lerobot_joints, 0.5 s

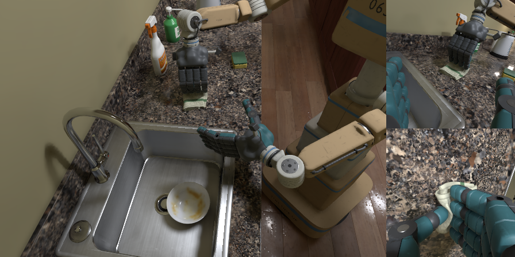R joints 21 43 81 -126 94 128, 536 -445 934, 14 20 -97, 57 78 25, 1, tips 0 -18 180, 43 9 183, 14 9 183, -14 9 183, -43 9 183. L joints 45 -5 33 89 -74 -1, 592 -168 991, 0 -99 -11, -97 -2 23, 156, tips 0 97 180, 43 -93 183, 14 -93 183, -14 -93 183, -43 -93 183. Torso joints 630. Camera 974 258 1650, -32 -56 -77, -81 58 -8
{"right_j1.pos": 20.5, "right_j2.pos": 43.1, "right_j3.pos": 81.3, "right_j4.pos": -126.1, "right_j5.pos": 94.2, "right_j6.pos": 128.0, "right_grip.pos": 1, "right_thumb_x.pos": 0.0, "right_thumb_y.pos": -17.9, "right_thumb_z.pos": 179.9, "right_index_x.pos": 42.7, "right_index_y.pos": 9.3, "right_index_z.pos": 183.3, "right_middle_x.pos": 14.2, "right_middle_y.pos": 9.3, "right_middle_z.pos": 183.4, "right_ring_x.pos": -14.2, "right_ring_y.pos": 9.3, "right_ring_z.pos": 183.4, "right_little_x.pos": -42.7, "right_little_y.pos": 9.2, "right_little_z.pos": 183.3, "left_j1.pos": 45.0, "left_j2.pos": -4.6, "left_j3.pos": 32.7, "left_j4.pos": 89.2, "left_j5.pos": -74.4, "left_j6.pos": -1.1, "left_grip.pos": 100, "left_thumb_x.pos": 0.0, "left_thumb_y.pos": 96.6, "left_thumb_z.pos": 180.2, "left_index_x.pos": 42.7, "left_index_y.pos": -93.4, "left_index_z.pos": 183.4, "left_middle_x.pos": 14.2, "left_middle_y.pos": -93.4, "left_middle_z.pos": 183.4, "left_ring_x.pos": -14.2, "left_ring_y.pos": -93.4, "left_ring_z.pos": 183.4, "left_little_x.pos": -42.7, "left_little_y.pos": -93.4, "left_little_z.pos": 183.4, "t1.pos": 629.6}

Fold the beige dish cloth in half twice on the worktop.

{"right_j1.pos": 20.3, "right_j2.pos": 44.3, "right_j3.pos": 81.8, "right_j4.pos": -122.8, "right_j5.pos": 93.4, "right_j6.pos": 128.3, "right_grip.pos": 0, "right_thumb_x.pos": 0.0, "right_thumb_y.pos": 2.6, "right_thumb_z.pos": 170.7, "right_index_x.pos": 42.7, "right_index_y.pos": 0.7, "right_index_z.pos": 179.9, "right_middle_x.pos": 14.2, "right_middle_y.pos": 0.8, "right_middle_z.pos": 179.9, "right_ring_x.pos": -14.2, "right_ring_y.pos": 0.8, "right_ring_z.pos": 179.9, "right_little_x.pos": -42.7, "right_little_y.pos": 0.7, "right_little_z.pos": 179.9, "left_j1.pos": 44.9, "left_j2.pos": -4.6, "left_j3.pos": 32.9, "left_j4.pos": 89.1, "left_j5.pos": -74.3, "left_j6.pos": -1.0, "left_grip.pos": 100, "left_thumb_x.pos": 0.0, "left_thumb_y.pos": 96.6, "left_thumb_z.pos": 180.2, "left_index_x.pos": 42.7, "left_index_y.pos": -93.4, "left_index_z.pos": 183.4, "left_middle_x.pos": 14.2, "left_middle_y.pos": -93.4, "left_middle_z.pos": 183.4, "left_ring_x.pos": -14.2, "left_ring_y.pos": -93.4, "left_ring_z.pos": 183.4, "left_little_x.pos": -42.7, "left_little_y.pos": -93.4, "left_little_z.pos": 183.4, "t1.pos": 629.6}
